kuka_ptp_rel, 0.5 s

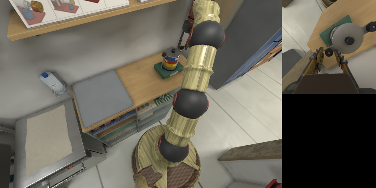R joints 42 33 12 56 2 77 166, 584 -493 224, 5 0 -100, 48 88 2, 42. Torso joints 178. Base. Camera 39 154 775, 47 -24 -85, -46 -89 0

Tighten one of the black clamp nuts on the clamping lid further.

PTP_REL {A1 0.03, A2 0.21, A3 -1.05, A4 -1.14, A5 -0.01, A6 1.97, A7 0.04}
